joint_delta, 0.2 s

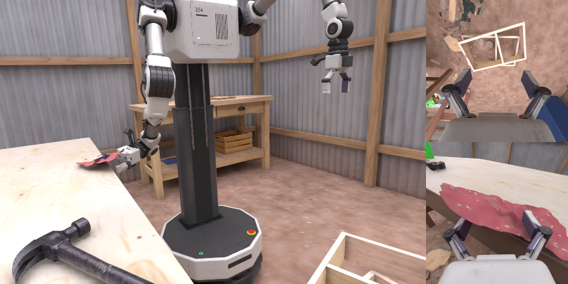R joints 46 12 90 52 106 -151, 230 -517 785, 50 -86 -9, -85 -51 16, 96. L joints 118 0 96 0 -22 0, 563 249 980, 0 0 -100, 0 100 0, 96. Torso joints 817. Camera 1146 -615 1035, -84 49 -22, 51 86 -6

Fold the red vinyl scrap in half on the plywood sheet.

R504501507501501589499 L500499499500499501500
